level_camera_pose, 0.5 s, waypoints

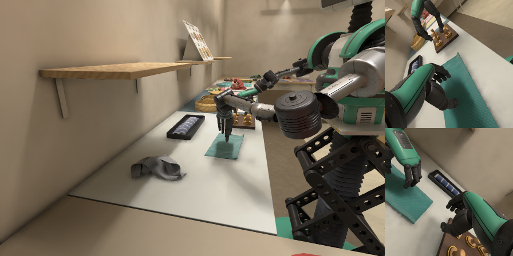R 255 285 1086, -18 98 2, -97 -18 13, 40, tips 15 19 124, 21 74 125, 4 74 125, -12 75 122, -27 77 109. L 162 350 904, 0 100 2, -25 2 -97, 60, tips 15 -9 124, 21 -84 125, 4 -84 125, -13 -85 122, -27 -87 109. Base. Camera 406, 0 33 94, 100 0 0
R564571521482598502403482513040t500500500i500500500m500500500r500500500l500500500 L540588476500600502475502403060t500500500i500500500m500500500r500500500l500500500 B500500500

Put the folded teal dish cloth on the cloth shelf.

R563570526482598501402482509040t500499501l499500501 L541598478500600501468501405060l500499500
